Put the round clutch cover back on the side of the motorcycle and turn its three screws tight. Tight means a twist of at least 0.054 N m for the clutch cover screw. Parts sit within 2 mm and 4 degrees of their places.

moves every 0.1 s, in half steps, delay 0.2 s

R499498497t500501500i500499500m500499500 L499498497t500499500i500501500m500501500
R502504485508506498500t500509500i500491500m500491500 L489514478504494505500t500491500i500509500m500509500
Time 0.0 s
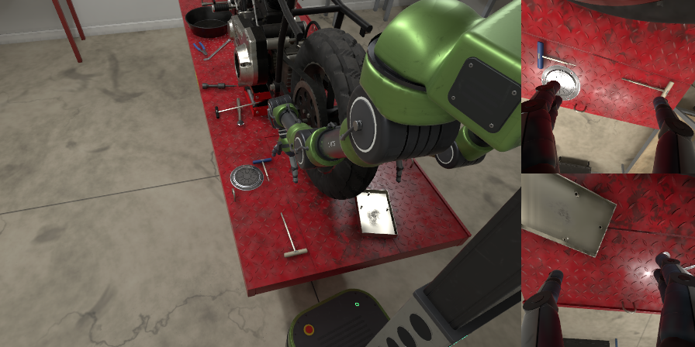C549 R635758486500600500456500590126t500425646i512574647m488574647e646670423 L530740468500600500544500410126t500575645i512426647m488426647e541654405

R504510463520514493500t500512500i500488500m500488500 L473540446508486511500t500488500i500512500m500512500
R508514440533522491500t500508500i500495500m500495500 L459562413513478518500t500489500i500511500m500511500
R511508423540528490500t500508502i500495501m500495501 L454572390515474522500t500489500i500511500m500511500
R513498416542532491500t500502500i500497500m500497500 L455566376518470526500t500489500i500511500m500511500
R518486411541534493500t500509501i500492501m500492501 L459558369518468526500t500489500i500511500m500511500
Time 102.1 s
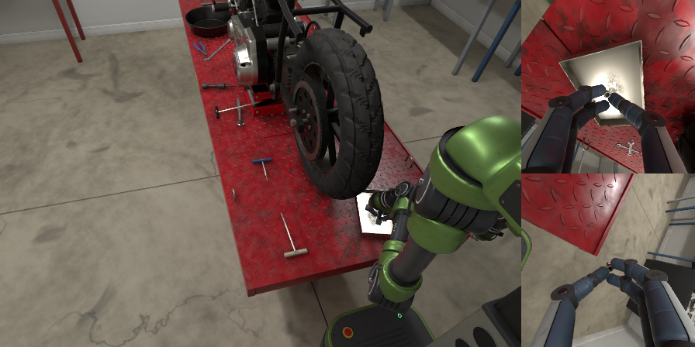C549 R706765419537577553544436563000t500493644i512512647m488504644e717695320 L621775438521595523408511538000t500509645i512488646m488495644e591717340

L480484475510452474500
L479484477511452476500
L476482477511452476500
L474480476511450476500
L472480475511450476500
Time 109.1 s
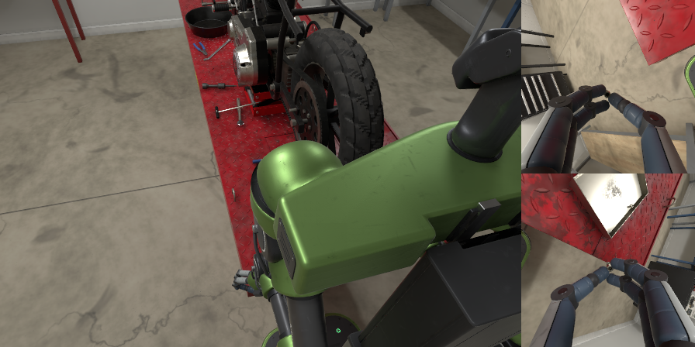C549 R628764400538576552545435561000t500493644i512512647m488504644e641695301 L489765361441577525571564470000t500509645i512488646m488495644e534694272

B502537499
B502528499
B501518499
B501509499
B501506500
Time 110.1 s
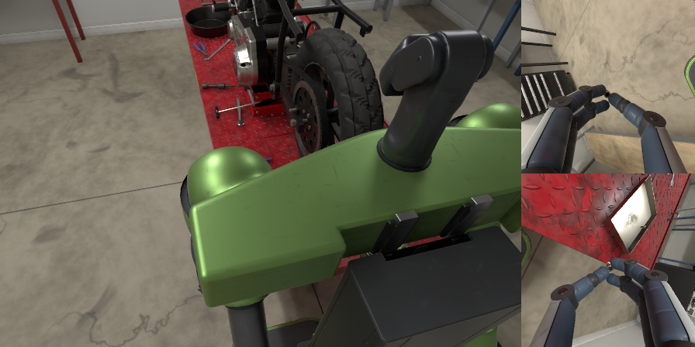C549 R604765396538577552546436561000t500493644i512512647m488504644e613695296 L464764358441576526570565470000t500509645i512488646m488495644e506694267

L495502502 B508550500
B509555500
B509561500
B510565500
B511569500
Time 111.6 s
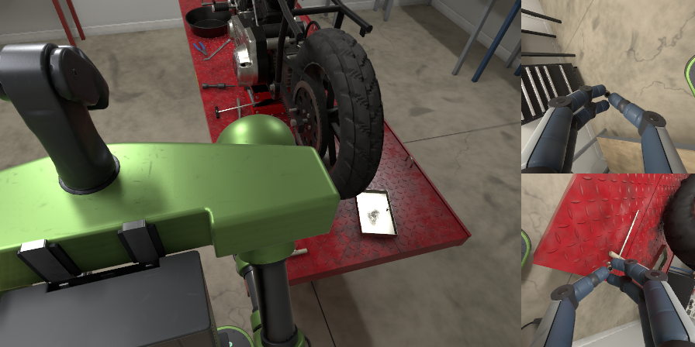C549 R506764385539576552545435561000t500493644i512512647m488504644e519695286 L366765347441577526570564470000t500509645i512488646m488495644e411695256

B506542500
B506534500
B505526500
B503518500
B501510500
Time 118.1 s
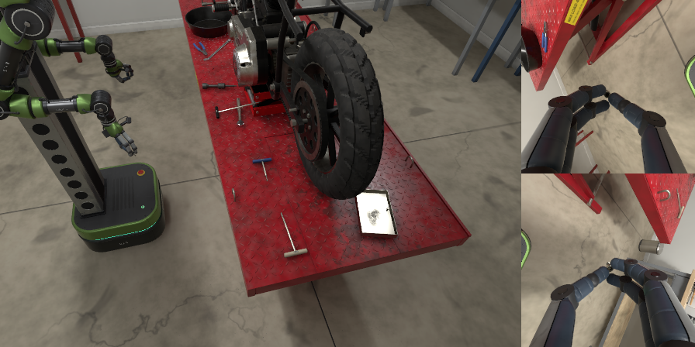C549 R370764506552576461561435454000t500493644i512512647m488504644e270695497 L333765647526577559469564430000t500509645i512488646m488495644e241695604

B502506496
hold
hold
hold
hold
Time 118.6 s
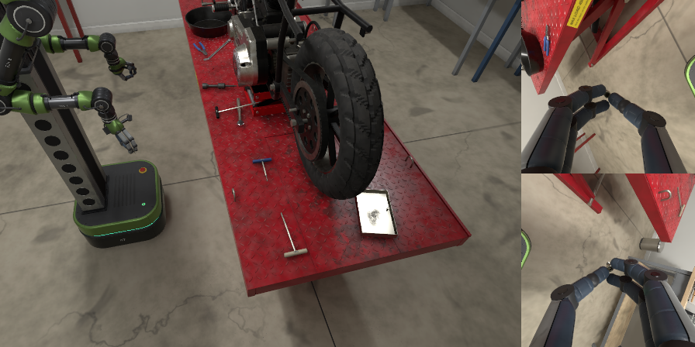C549 R369764509551576460560435453000t500493644i512512647m488504644e269695503 L335764650527577558468564430000t500509645i512488646m488495644e243695611

hold
hold
R502506501e500506500 L502506501e500506500
R500520500e500520500 L500520500e500520500
R500538500e500538500 L500538500e500538500
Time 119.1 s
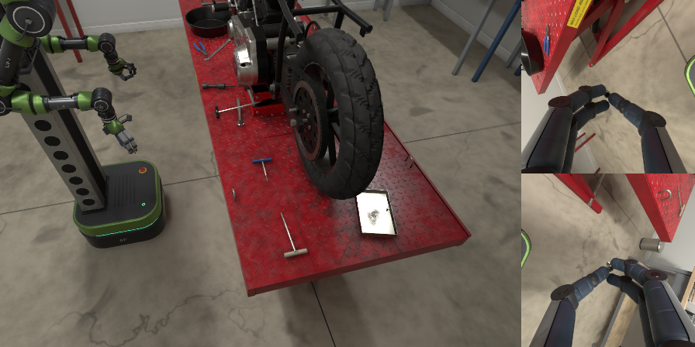C549 R369764509551576460560435453000t500493644i512512647m488504644e269695503 L335765650527577558468564430000t500509645i512488646m488495644e243695611

R500556500e500552500 L500556500e500552500
R502570501e502560501 L502570501e502560501
R502570501e502560501 L502570501e502560501
R502564501e502560501 L502564501e502560501
R500560500e500558500 L500560500e500558500
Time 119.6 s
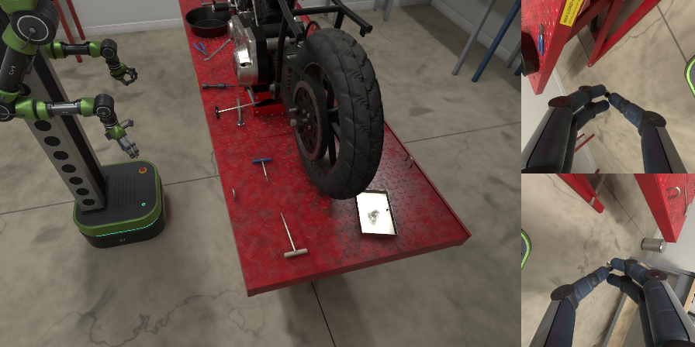C549 R369773509551576460560435453000t500493644i512512647m488504644e269701503 L335773650527577558468564430000t500509645i512488646m488495644e243701611

R500558500e500558500 L500556500e500558500
R500558500e500558500 L500558500e500558500
R500556500e500558500 L500556500e500558500
R500546500e497558501 L500546500e497558501
R502530501 L502530501
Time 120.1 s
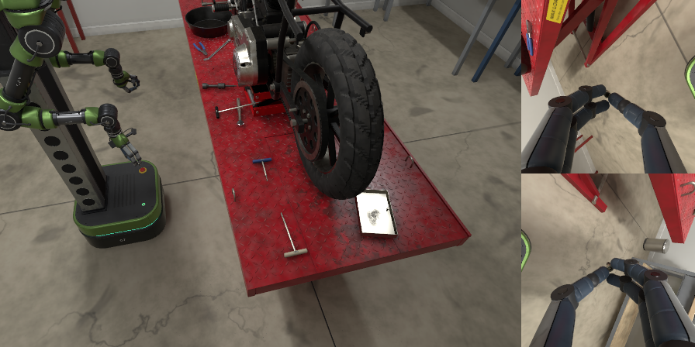C549 R369785509551576460560435453000t500493644i512512647m488504644e270713503 L335785650527577558468564431000t500509645i512488646m488495644e243712611

hold
hold
hold
L501502498
hold
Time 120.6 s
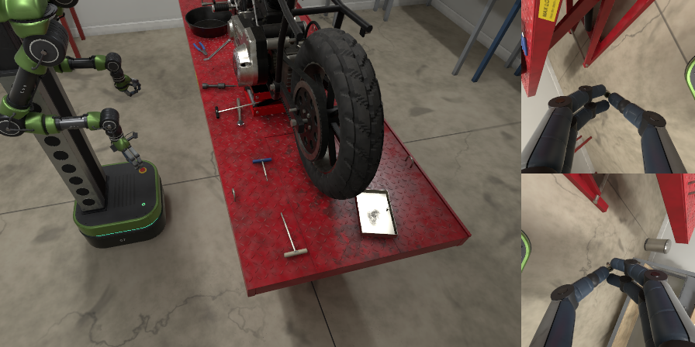C549 R369789509551576460560435453000t500493644i512512647m488504644e269720503 L335789650527577558468564430000t500509645i512488646m488495644e243720611

hold
R540504522508496491500 L536506481487508495500
R579506547514490483500 L574510461475516491500
R613504568521486475500 L607510443465522485500
R623498578523484472500 L624510434461524483500
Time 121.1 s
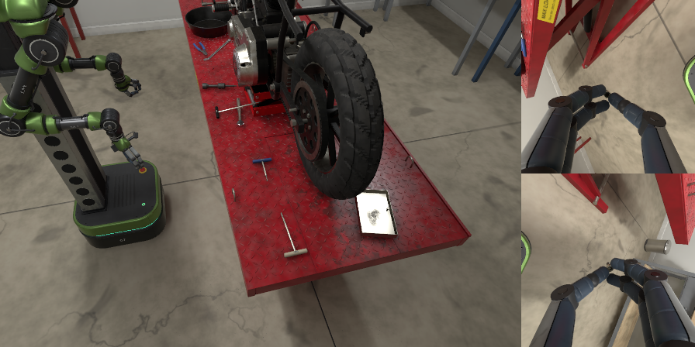C549 R371790511553576462559435452000t500493644i512512647m488504644e270720503 L337790649529578556468563429000t500509645i512488646m488495644e243720611

R625490584524484470500 L626504431461524480500
R624484585524484470500 L629498430461524480500
R624476585525484468500 L630492431460522478500
R625470588525484468500 L634486433461522476500
R622462589525484468500 L634482433461522476500
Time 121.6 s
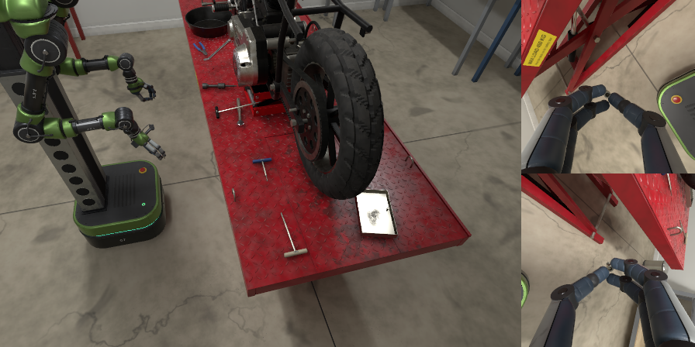C549 R395789526569569478552432448000t500493644i512512647m488504644e282729503 L360791636545584531463549421000t500509645i512488646m488495644e256729615

R619458590524486470500 L633476435464520475500
R614452591524486470500 L632472436464518475500
R609448591524486470500 L633470439463518472500
R607444592525486468500 L632466444463516472500
R604440593525486468500 L633464446464514471500
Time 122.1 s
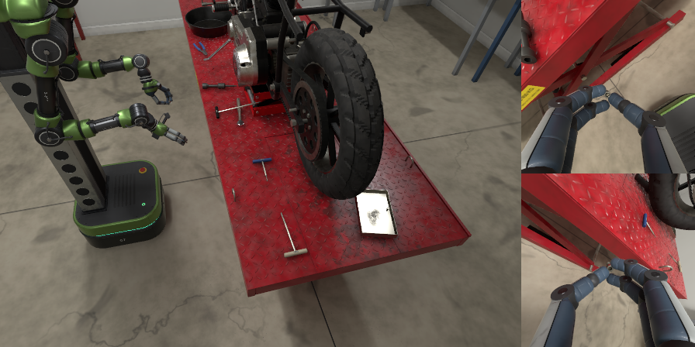C549 R418781543583556495543431442000t500493644i512512647m488504644e297736506 L386788623560580504459535416000t500509645i512488646m488495644e273737619

R600432592525488468500 L633460451465514469500
R595424592526488471500 L633458455465512469500
R591416592526488471500 L635454459465510469500
R586412592526490471500 L636452462465508469500
R584404588524490470500 L637450464466506467500
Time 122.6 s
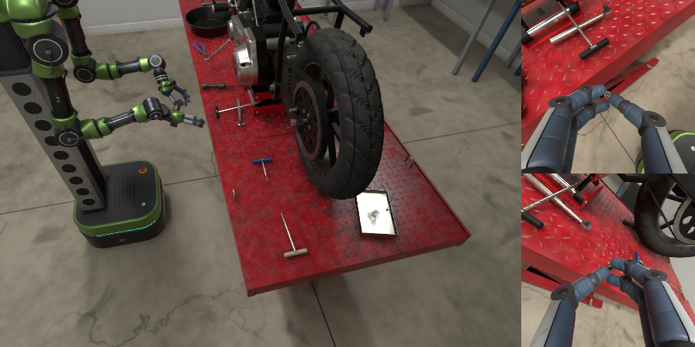C549 R438769562592538510534433434000t500493644i512512647m488504644e312740510 L412781613573565481457524413000t500509645i512488646m488495644e292742623

R581398584524490470500 L637448469465506464500
R579394581526490471500 L634448474465504464500
R576394581526492471500 L634446478465502464500
R573392582526492471500 L631446486465498464500
R565394580525494472500 L632444494465496464500
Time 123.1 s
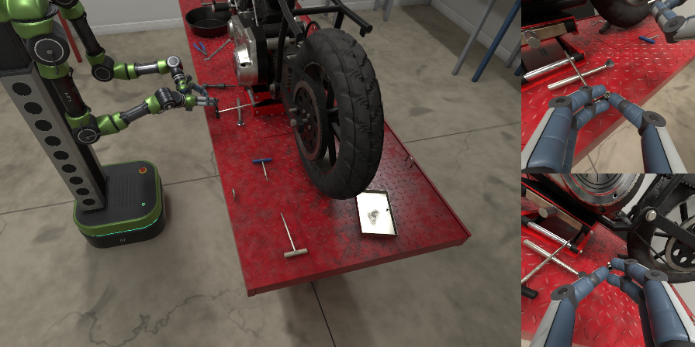C549 R456748580597515521526440424000t500493644i512512647m488504644e329742518 L441770606585539464457512410000t500509645i512488646m488495644e316741627

R546418558519494478500 L632442503463494463500
R524450534 L625444506467494465500
R508478514506498494500 L593456506475494475500
L553474504485496485500
hold
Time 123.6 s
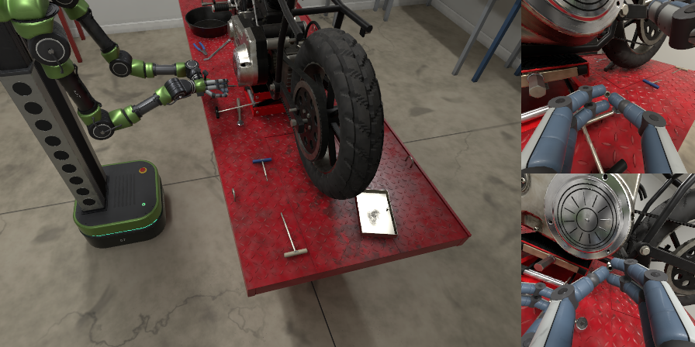C549 R464734591597500525521446418000t500493644i512512647m488504644e339742523 L465759606591511461461501408000t500509645i512488646m488495644e338735630

hold
hold
L498498499
hold
hold
hold
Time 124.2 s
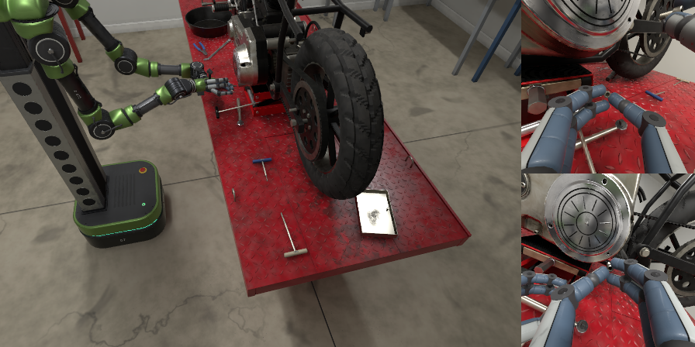C549 R464734591597500525521446418000t500493644i512512647m488504644e339741523 L468758606592507462462499408000t500509645i512488646m488495644e340734631

hold
hold
L495498497
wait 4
R513500505500504496500
R528502511503508490500
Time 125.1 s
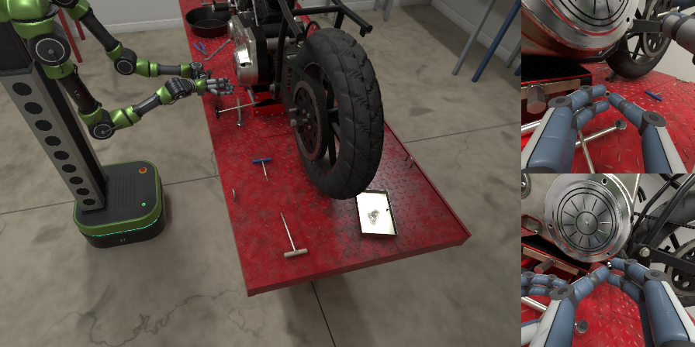C549 R464734591597500525521446418000t500493644i512512647m488504644e339741523 L468758606592507462462499408000t500509645i512488646m488495644e340734631

R543502517503510486500
R545504518504512484500
R534502512
R518500508502506492500
hold
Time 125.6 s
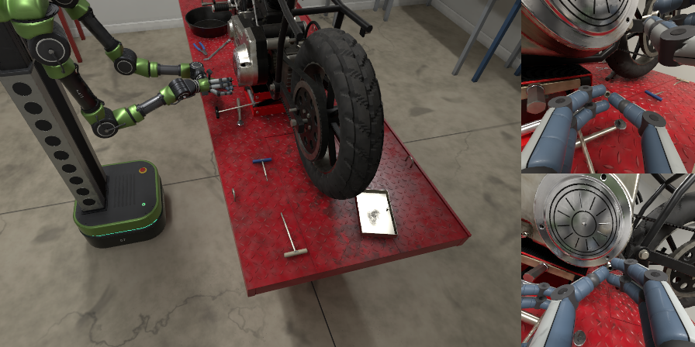C549 R470734593598494520514447417000t500493644i512512647m488504644e343741525 L468758606592507462462499408000t500509645i512488646m488495644e340734631

hold
R498498499
hold
hold
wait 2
R506498501499494502500
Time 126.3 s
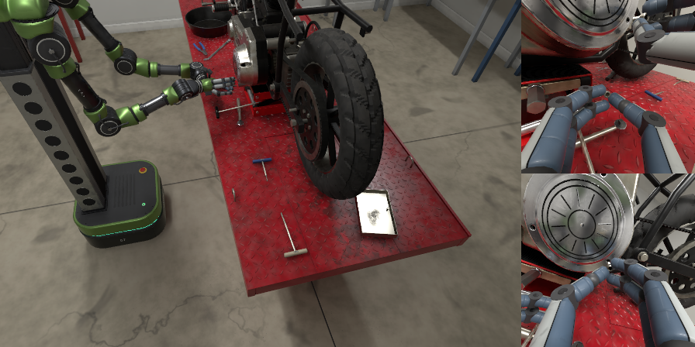C549 R472734594598491518510447416000t500493644i512512647m488504644e345740527 L468758606592507462462499408000t500509645i512488646m488495644e340734631

R512496502498490503500
R513494501
hold
R503496499
hold
hold
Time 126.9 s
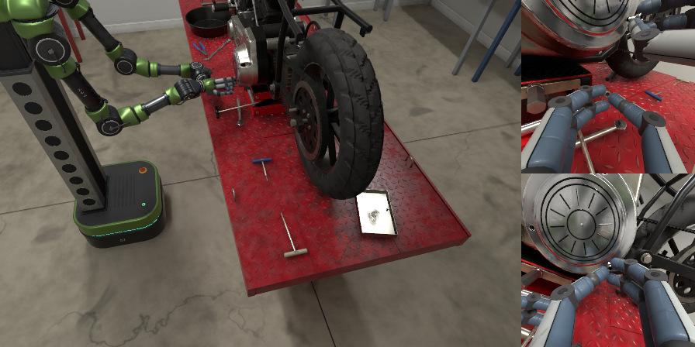C549 R474734594597492522514446417000t500493644i512512647m488504644e347740527 L468758606592507462462499408000t500509645i512488646m488495644e340734631

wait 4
R496498500501500498500
hold
R496500500
hold
hold
